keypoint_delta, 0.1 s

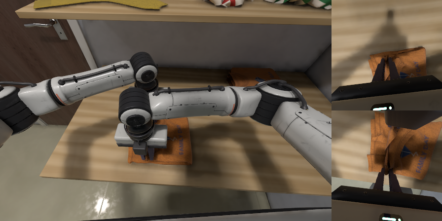R -62 474 179, 0 100 0, 100 0 -4, 16. L -55 473 333, 0 100 9, 100 0 -4, 15. Base. Head -3 52. Camera 1293, 0 78 62, 100 0 0

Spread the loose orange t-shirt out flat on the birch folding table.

R498500500505500500496500500 L498501500500500500500500500 B500500500
